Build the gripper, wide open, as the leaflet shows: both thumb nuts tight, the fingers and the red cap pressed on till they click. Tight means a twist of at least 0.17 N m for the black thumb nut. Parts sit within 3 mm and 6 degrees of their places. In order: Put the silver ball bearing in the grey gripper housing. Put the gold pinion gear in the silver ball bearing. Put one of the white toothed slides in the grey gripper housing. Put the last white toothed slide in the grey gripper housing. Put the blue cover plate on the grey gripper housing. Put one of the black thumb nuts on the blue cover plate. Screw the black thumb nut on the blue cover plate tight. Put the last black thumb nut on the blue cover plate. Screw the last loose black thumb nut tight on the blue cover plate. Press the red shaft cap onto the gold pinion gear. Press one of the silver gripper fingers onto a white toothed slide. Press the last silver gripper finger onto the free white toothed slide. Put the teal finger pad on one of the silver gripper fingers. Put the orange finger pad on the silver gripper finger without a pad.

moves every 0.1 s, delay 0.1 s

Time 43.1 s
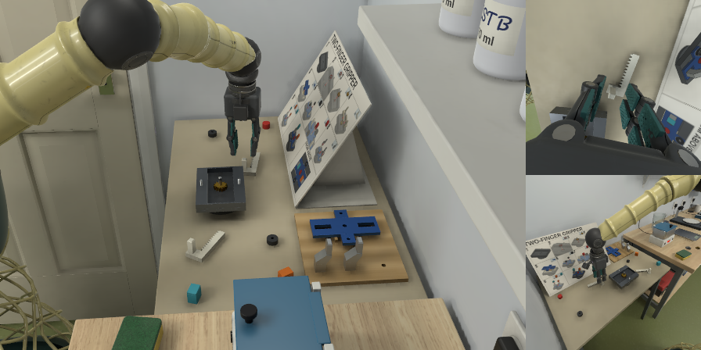C535 R486687552500600500599500489036e446576452

R501517500
R500518500
R499515500e505509501
R498510501
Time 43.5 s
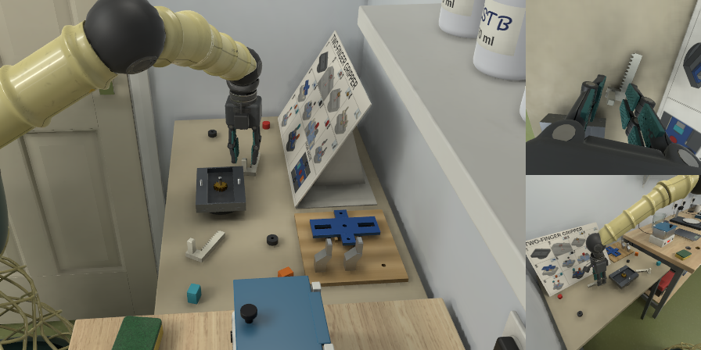C535 R487694552500600500599500488036e447579454

R499505501
hold
hold
R500500500500500500464
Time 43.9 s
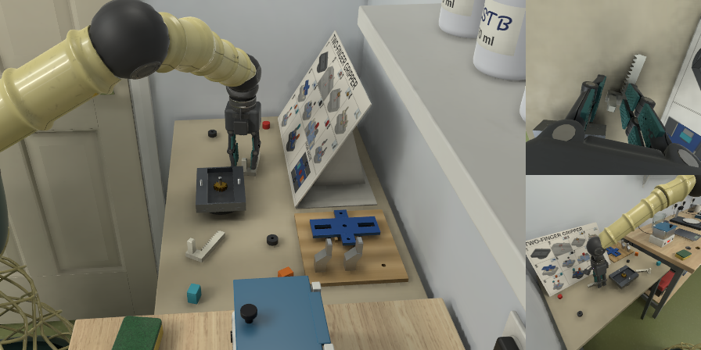C535 R486697552500600500599500488036e448580454

hold
hold
hold
hold
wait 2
